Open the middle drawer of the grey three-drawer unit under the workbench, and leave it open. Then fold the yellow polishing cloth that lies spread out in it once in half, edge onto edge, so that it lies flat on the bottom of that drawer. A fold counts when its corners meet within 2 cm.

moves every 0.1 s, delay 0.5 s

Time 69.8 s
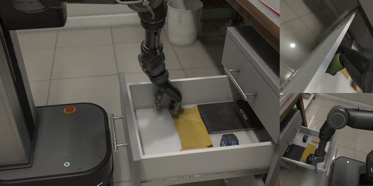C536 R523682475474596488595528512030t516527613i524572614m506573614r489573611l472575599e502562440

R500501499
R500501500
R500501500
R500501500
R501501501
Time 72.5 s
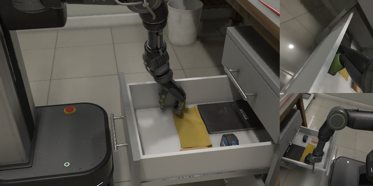C536 R526680475474596489596527507032t516527613i525577614m506574615r489573611l472575599e502563441

R505493483502499498500
R501497493
hold
R500499500
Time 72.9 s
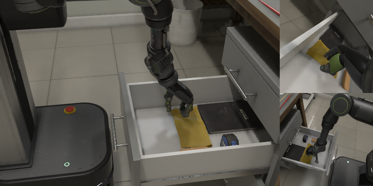C536 R531672460480598495597520512030t516527613i525573614m506574615r489573611l472575599e503554428

hold
R504502503
R511506509
R519511514501500500500
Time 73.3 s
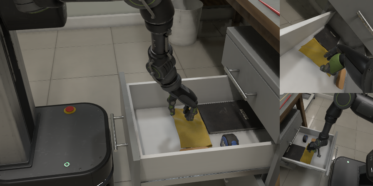C536 R533670454482598497597518514030t516527613i525573614m506574615r489573611l472575599e503551418

R524514518e503519519
R522516517
R515517513501500499500
R508516507
R503514503
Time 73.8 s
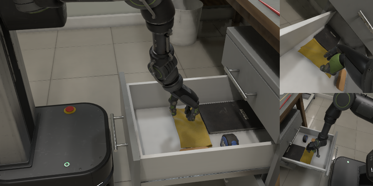C536 R536672457482598497597518514030t516527613i525573614m506574615r489573611l472575599e503554423

R500509501
R499504500
hold
hold
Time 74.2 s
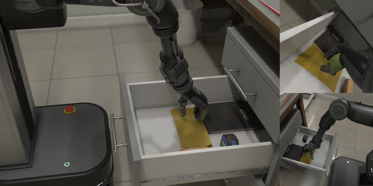C536 R544679463482598499597518515030t516527613i525573614m506574615r489573611l472575599e503563429

hold
R500501500
hold
R499501500
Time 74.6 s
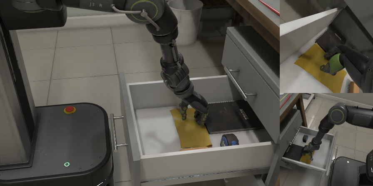C536 R544682463483598499597517515030t516527613i525573614m506574615r489573611l472575599e503565430

R499501500
R496501499500500501500
R492501499500500502500
R488501499500500503500
R486501498500500504500
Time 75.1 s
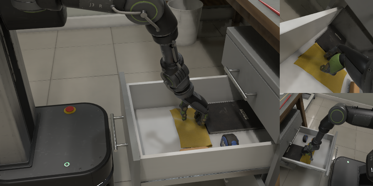C536 R544683463483598499597517515030t516527613i525573614m506574615r489573611l472575599e503566430

R483501497500500504500
R481500497499499505500
R479500498499499505500
R478501498499499506500
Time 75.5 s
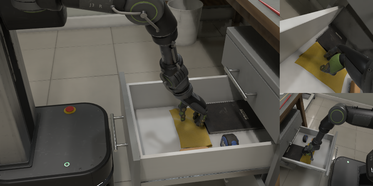C536 R543684463481598499597519515030t516527613i525573614m506574615r489573611l472575599e503566430

R477501497499500506500
R476500497499499506500
R476501497499499506500
R477501497499499506500
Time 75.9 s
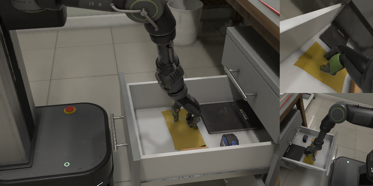C536 R537684461476597499596524515030t516527613i525573614m506573614r489573611l472575599e503564429

R478501497499499506500i499500500
R479501497499499506500m501502501
R481501497499500506500
R483501497499500505500
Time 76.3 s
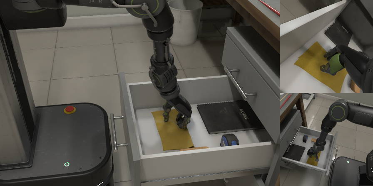C536 R526683460468595497593532516030t516527613i525573614m506572614r489573611l472575599e503560429

R485501498499500504500
R488501499499500503500m500503500
Ri501501500
R496502500
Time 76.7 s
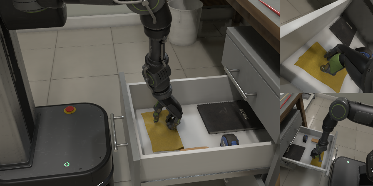C536 R518683459461592496591539516030t516527613i524573614m507572614r489573611l472575599e504558429

R498502500500499501500m499502501
hold
Ri500503500
Rm500503501
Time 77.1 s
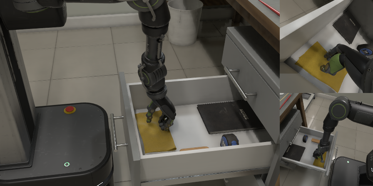C536 R513683458458590495589543515030t516527613i524573614m507573614r489573611l472575599e504558430

R496501499500500501500i500504500m500504501
R493501499500499502500
R492501499499499502500
R491501499499499502500
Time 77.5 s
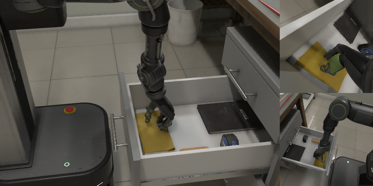C536 R513683458457590494589543516029t516527613i525571614m506572614r489573611l472575599e503558430

R492501499500499502500i501504500
R493501499500499502500
R494501499i501505500m501504501
R494501499499499501500
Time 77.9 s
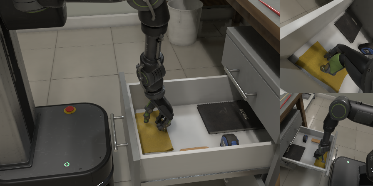C536 R511683458456589494588545517029t516527613i525572614m506573614r489573611l472575599e503557431

hold
Ri500504500
R499502500500500501500
Rm500503501
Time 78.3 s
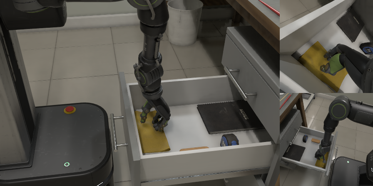C536 R508683458454589493587546518030t516527613i525572614m506573614r489573611l472575599e503557430

hold
R498501500
R498496500
R500491499m500503501
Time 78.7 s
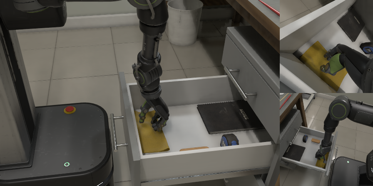C536 R508682457454588492586547518030t516527613i525573614m507574614r489573611l472575599e503557431

R507486497500501498500i500501500m500501500
R514484495500502496500i500499500m500498499
R521484492500503495500m500497499
R524486490500503494500
R521489491500502494500
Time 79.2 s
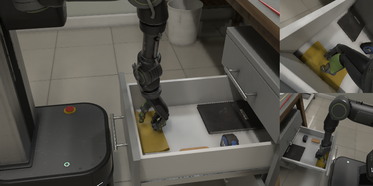C536 R507681457453588492586547518032t516527613i525574614m507576615r489573611l472575599e503555431

R514492494500502496500
R508495497
hold
hold
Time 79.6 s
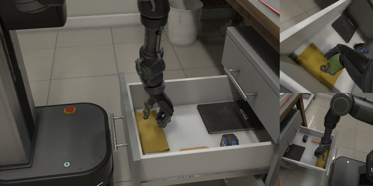C536 R514675455458591494589542515031t516527613i525573614m507574614r489573611l472575599e503549427

hold
R503493493500500498500t500497500i500503500m500503500r500503500l500503499
R506484485500500496500
R510475477500500494500t500492500i500508500m500508500r500508500l500507499
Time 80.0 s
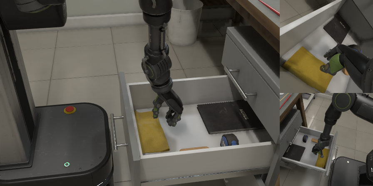C536 R519673452462592495591538513030t516527613i525573614m507573614r489573611l472575599e503548425

R511471472500500493500t500498500i500503500m500502500r500502500l500504499
R512468470501500493500t500494500i500507500m500506500r500506500l500506499
R511467469501500494500t500499500i500502500m500501500r500502500
R510466470501500494500t500493500i500507499m500506500r500507500l499507498e479475470
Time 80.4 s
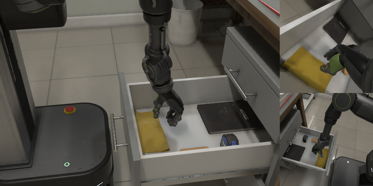C536 R520672451463593495592537514031t516526613i525573614m507574614r489574611l472575599e503547424

R508468473500500494500t500498500i500502500m500501500r500501500l499503499e478477475
R506470476500500495500t500494500i500507499m500506500r500506500l499506498e478479480
R505473478500500496500t500499500i500502500m500501500r500501500l500503499
R503479483500500497500t500494500i500507499m500506500r500506500l500508497
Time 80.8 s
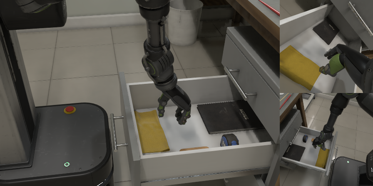C536 R526659439473596496595527514044t516520613i525580614m507581614r489581611l473579598e496535408

R502486489t500490500i500511498m500510500r500510500l500508497
R501493495500500499500t500485500i500515497m500515500r500514499l499511496
Rt500487500i500512497m500513500r500511498
Rl499506497
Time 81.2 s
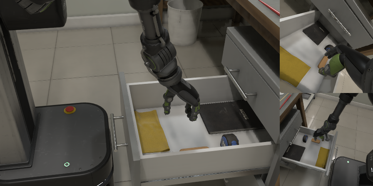C536 R529647429480598497597520514050t516516613i525583614m507584614r489584611l472581598e489528400

R500499500l499506497
hold
hold
hold
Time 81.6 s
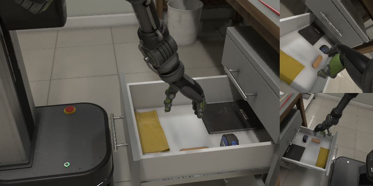C536 R530641424484599497598517514076t516504614i525595611m507597615r489599611l472591594e484524397

hold
hold
hold
hold
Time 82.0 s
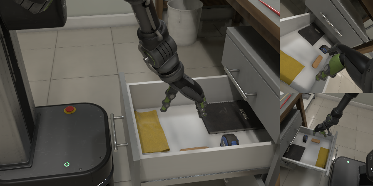C536 R530641424484599497598517514083t516498613i525600610m507602615r489598611l471596592e484524397

hold
hold
hold
hold
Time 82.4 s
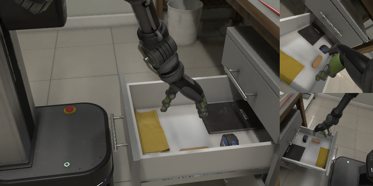C536 R530641424484599497598517514083t516498613i525601610m507602615r489598611l471598591e484524397

hold
hold
hold
hold
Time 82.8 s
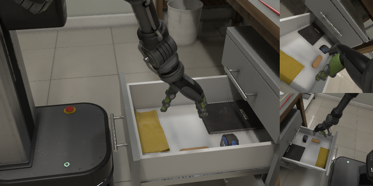C536 R530641424484599497598517514083t516498613i525601610m507602615r489598611l471598591e484524397

done
